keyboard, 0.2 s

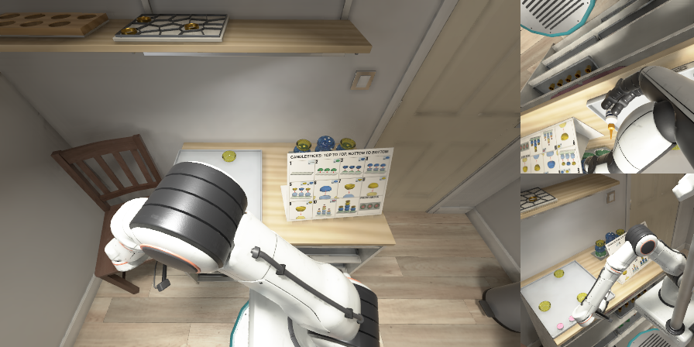R -110 682 302, 90 7 42, -16 97 18, 87, tips 21 12 177, 34 120 178, 9 121 178, -14 57 94, -30 56 84. Base. Head 0 50. Camera 828, 0 77 64, 100 0 0

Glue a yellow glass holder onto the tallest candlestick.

> a3 f2 i4 e5 j5
